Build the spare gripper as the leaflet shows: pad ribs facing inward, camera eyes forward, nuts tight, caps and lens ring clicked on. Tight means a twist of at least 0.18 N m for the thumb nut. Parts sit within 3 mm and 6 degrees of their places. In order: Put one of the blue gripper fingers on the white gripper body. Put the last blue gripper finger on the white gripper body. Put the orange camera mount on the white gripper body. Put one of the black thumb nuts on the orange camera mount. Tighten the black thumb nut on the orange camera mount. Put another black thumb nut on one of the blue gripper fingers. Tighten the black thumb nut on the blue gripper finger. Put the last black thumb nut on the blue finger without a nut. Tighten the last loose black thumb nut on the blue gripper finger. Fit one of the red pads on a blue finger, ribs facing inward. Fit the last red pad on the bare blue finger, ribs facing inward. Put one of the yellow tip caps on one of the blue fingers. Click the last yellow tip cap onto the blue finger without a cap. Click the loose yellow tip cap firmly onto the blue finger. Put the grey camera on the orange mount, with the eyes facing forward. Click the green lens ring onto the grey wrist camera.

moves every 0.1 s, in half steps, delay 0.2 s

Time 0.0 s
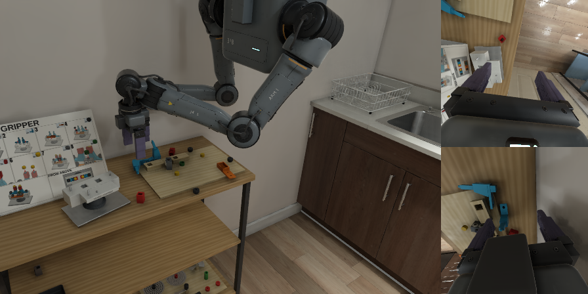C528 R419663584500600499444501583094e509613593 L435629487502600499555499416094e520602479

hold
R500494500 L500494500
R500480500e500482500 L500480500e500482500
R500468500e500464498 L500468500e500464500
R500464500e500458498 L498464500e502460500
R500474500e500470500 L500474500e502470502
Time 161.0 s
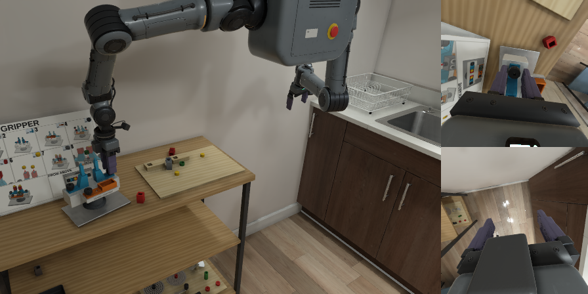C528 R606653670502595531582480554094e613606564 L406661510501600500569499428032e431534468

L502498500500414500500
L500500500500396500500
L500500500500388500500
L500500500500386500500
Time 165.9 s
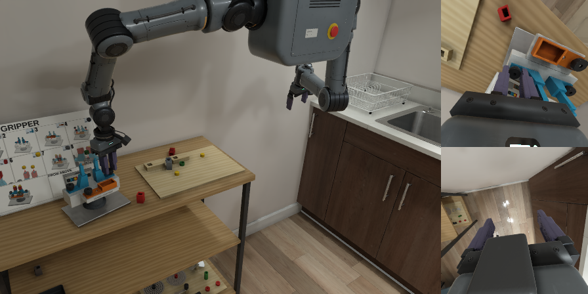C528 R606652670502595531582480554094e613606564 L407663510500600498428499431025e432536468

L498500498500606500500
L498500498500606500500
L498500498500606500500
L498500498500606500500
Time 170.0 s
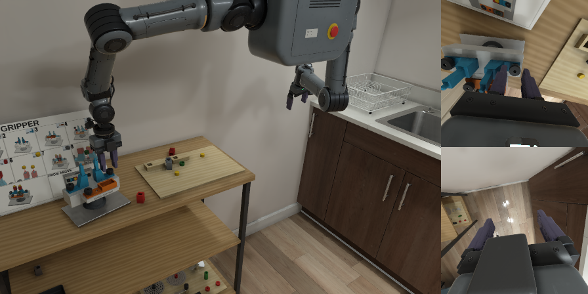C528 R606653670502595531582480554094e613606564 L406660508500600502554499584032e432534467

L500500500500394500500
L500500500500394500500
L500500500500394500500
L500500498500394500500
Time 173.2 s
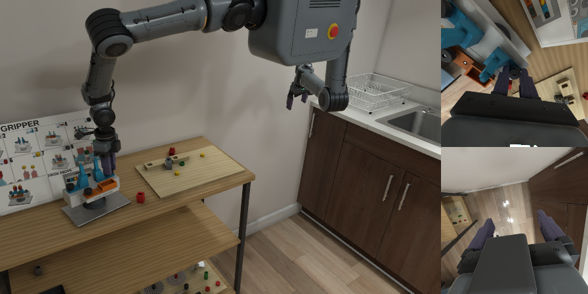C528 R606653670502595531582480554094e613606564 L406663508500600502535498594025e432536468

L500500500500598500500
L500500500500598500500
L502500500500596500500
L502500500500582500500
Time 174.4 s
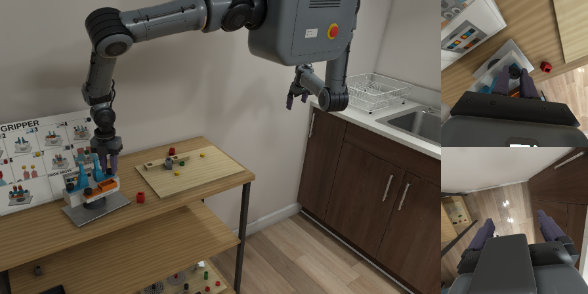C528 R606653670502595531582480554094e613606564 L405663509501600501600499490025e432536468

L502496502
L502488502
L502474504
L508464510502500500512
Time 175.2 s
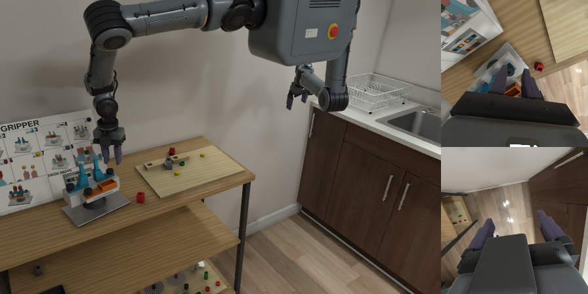C528 R606653670502595531582480554094e613606564 L410654515502600505599499490042e433530465

L554504594528498499500
L552512596528498499500
L552518596528498497500
L550524594528498497500e493536526
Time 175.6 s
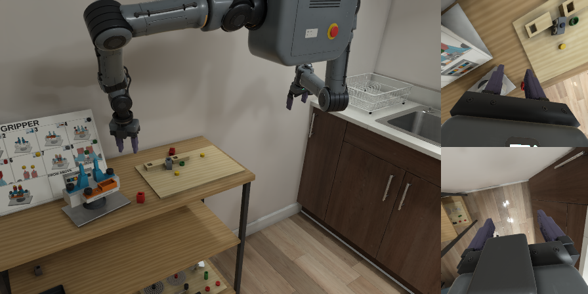C528 R606653670503595531582480554094e613606564 L421654536502597525600500491044e432533467

L548530592528498499500
L546534590526498499500
L549542584526498499500
L549546584526498499500
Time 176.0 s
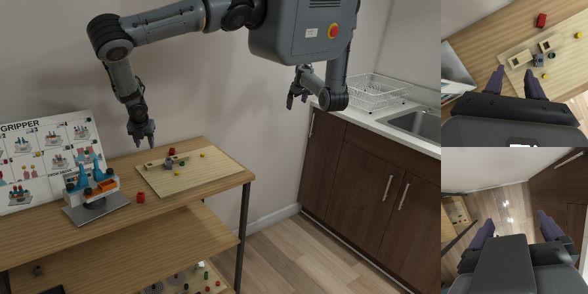C528 R606653670503595531582480554094e613606564 L432660556503590544600500493044e431543473

L547550582524498499500
L543550582524498499500
L539550579524498499500
L537548571522500499500
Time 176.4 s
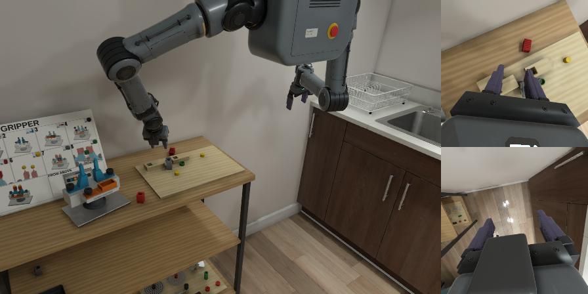C528 R606653670503595531582480554094e613606564 L443671575504580560600500494044e434560482

L530540555516500499500
L521530537512498500500
L509516520
L502508508504500500500
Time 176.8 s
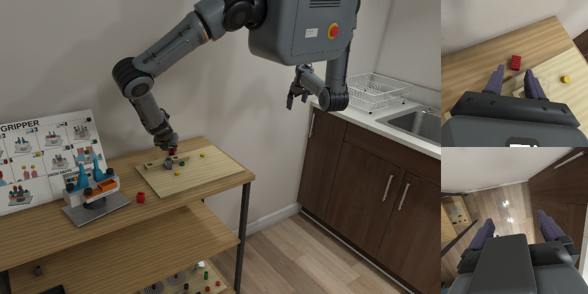C528 R606652670503595531582480554094e613606564 L449680588504571570600499495044e440572490

hold
hold
hold
hold
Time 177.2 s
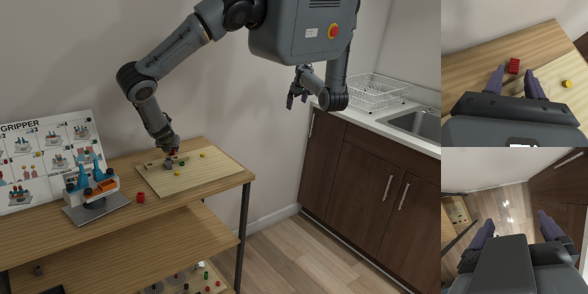C528 R606653670502595531582480554094e613606564 L450681589504570571600499495044e441574491

L500508506
L501518516
L501526528
L499530530
L499524522498500502500
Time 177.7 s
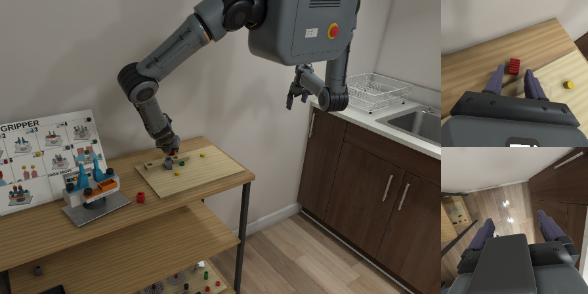C528 R606653670502595531582480554094e613606564 L450684591504570571600499495044e443577495

L500512510
L500504502500500500500
L500502500
hold
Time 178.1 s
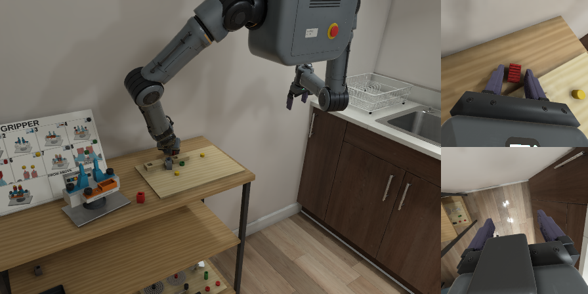C528 R606652670503595531582480554094e613606564 L450688596504570571600500495044e445580498

L500500500500500500460
L500500500500500500460
L500500500500500500460
hold
L498500500500500500468
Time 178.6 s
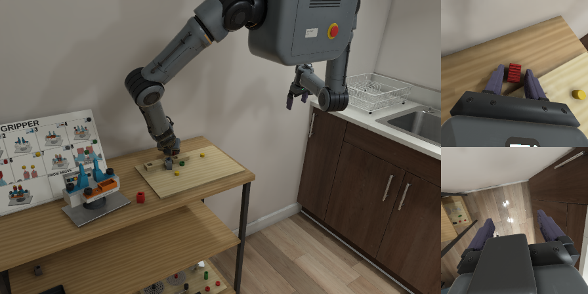C528 R606653670502595531582480554094e613606564 L450688596504570571600500495039e445580498

hold
hold
hold
L500494500
L502484500
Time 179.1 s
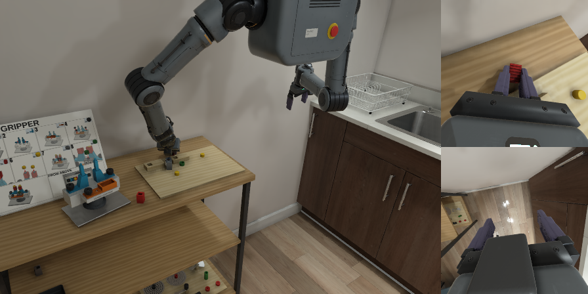C528 R606653670502595531582480554094e613606564 L450688596504570571600500495023e445580499

L502468500
L500452500
L498436498
L498426492496500502500
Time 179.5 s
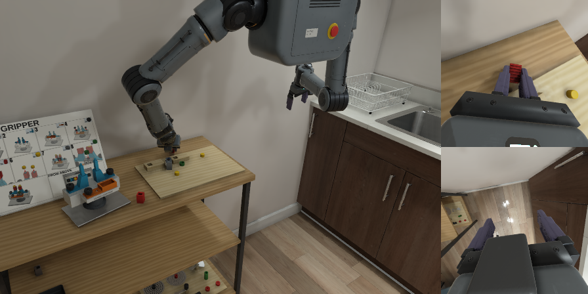C528 R606653670502595531582480554094e613606564 L450679595504570571600500495023e442576495

L489426478490502508500
L477430465486504513500
L466440445481506517500
L457448432473508523500
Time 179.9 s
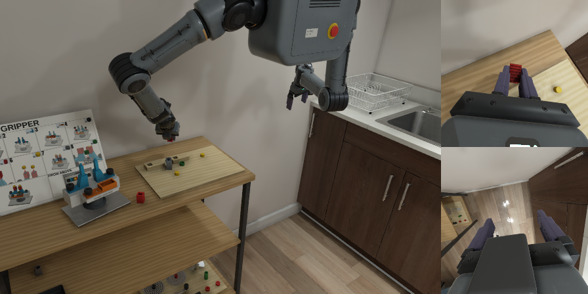C528 R606653670502595531582480554094e613606564 L447665591500575566600505494023e435564488

L449454420469508525500
L445456414467508525500
L446460410465510523500
L448462410465510523500
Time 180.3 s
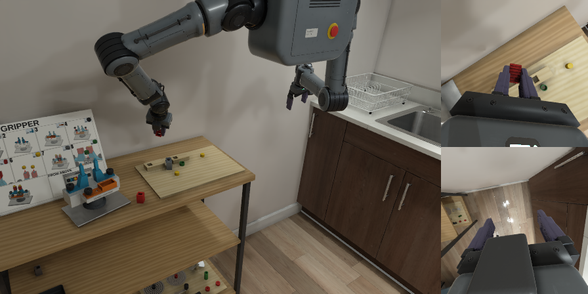C528 R606653670502595531582480554094e613606564 L436654574488586549596522485023e431549479

L446462408463510521500
L444464408461512522500
L444466406461512520500
L446470404459512518500
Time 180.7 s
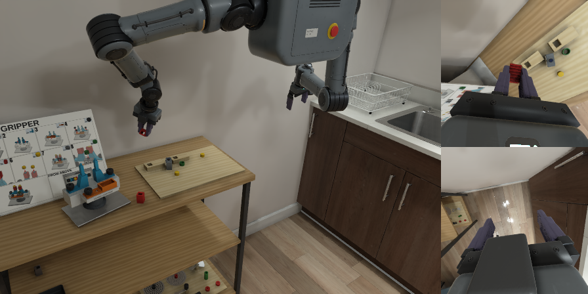C528 R606653670502595531582480554094e613606564 L424645553476594525590532469023e430538472

L444472406457512516500
L444474406457512516500
L444478404455510514500
L444482402454510512500
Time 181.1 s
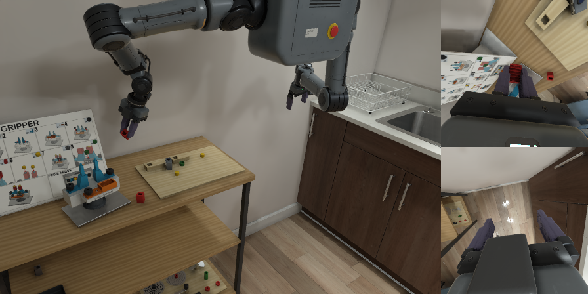C528 R606652670502595531582480554094e613606564 L412638533465594499582530451023e431533470

L442486404452510510500
L442490402452510508500
L444492406454510506500
L446496410456508504500
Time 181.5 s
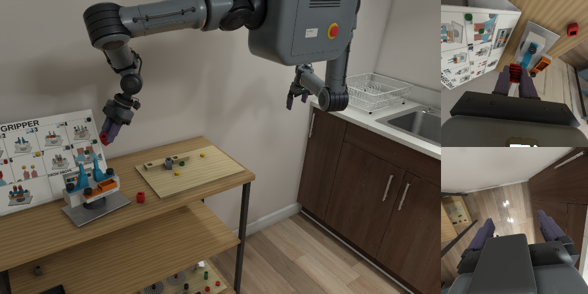C528 R606652670502595531582480554094e613606564 L400634511456585471575517436023e430533471

L455504428464506503500
L468512445472504503500
L483520467484502503500
L493524486494500500500
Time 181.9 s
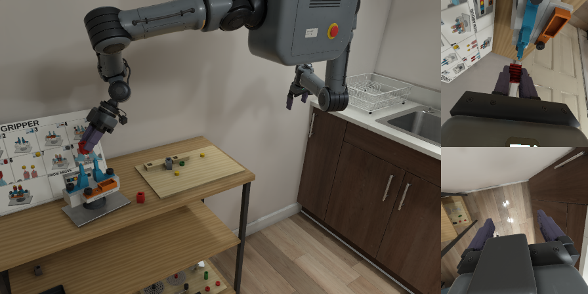C528 R606653670502595531582480554094e613606564 L390634495452573451571500430023e430537473

L498518496498500500500
L500514500
L500510500
hold
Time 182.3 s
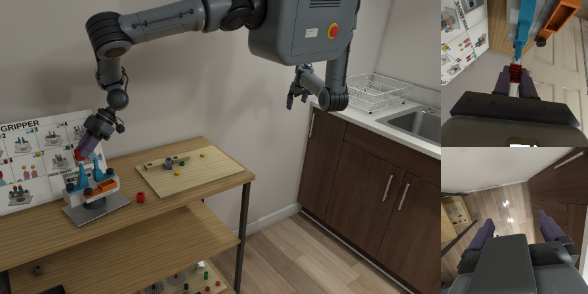C528 R606653670503595531582480554094e613606564 L389639493451571449571498430023e430539474

L500502498
hold
L500500500
hold
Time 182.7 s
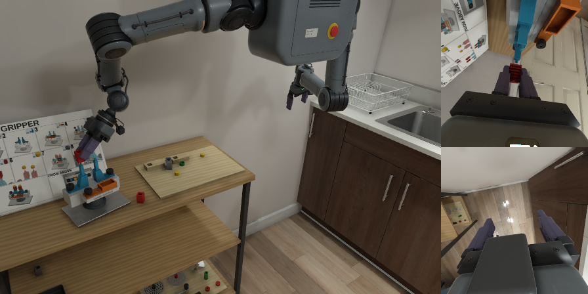C528 R606653670503595531582480554094e613606564 L389639493451571449571498430023e430539474

L500500502500500500508e496496506
L502502500
L502506500498498500500
L502510498
L502512498
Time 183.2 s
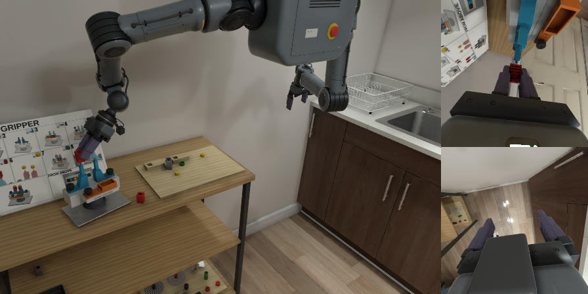C528 R606652670502595531582480554094e613606564 L389640493452571449571498430023e429539476

L502514498
L500516500
L500516502
L500514502
